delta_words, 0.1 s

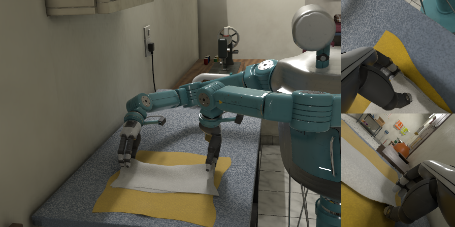R -154 551 1208, -11 90 -42, -21 -44 -88, 32, tips 15 23 124, 21 70 125, 5 70 125. L 90 550 1154, -23 89 -39, -19 -43 -88, 31, tips 15 -24 124, 21 -70 125, 4 -70 125. Camera 1399, -1 31 95, 100 5 0

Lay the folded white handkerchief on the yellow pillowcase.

R up 3 away 1 close 1t500500500i500501500m500500501 L up 1 away 1 close 1t500500500i500500500m500500500
